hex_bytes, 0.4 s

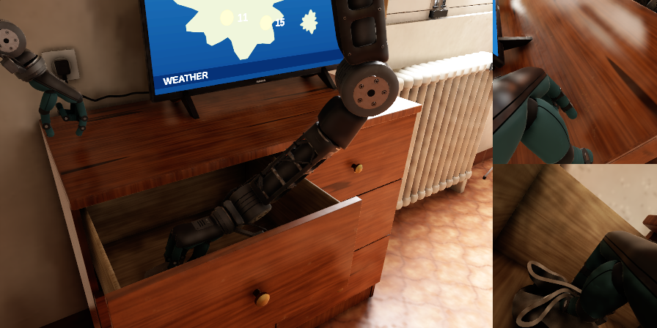R -155 602 627, -48 84 -24, -74 -54 -40, 0, tips 18 34 125, 16 54 126, 6 44 63, -10 43 56. L -417 363 832, -15 98 -10, -84 -18 -51, 28, tips 15 -17 125, 15 -77 126, 6 -43 74, -10 -40 66. Base. Camera 1278, 0 48 88, 100 0 0

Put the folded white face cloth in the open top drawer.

8015FE8A0800800800FFF800800800800800800800800800800800800800800800800800800B5B800800800800800800800800800800800800800800800
